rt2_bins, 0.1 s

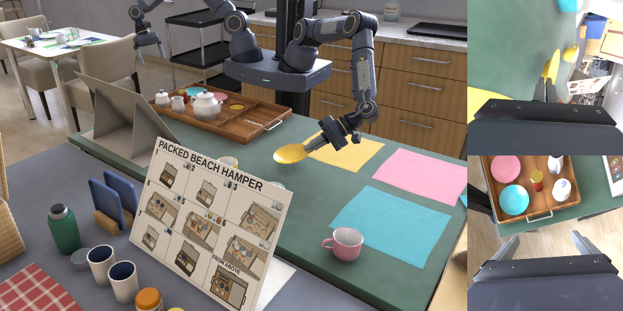R 386 -471 185, 7 42 -90, 98 -18 0, 109. L 538 484 70, 58 -60 -55, 38 -40 83, 3. Base. Camera 1546 1008 711, -66 -56 -51, -63 77 -3

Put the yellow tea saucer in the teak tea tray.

0 128 128 128 128 128 128 3 128 128 128 128 128 128 254 128 128 128
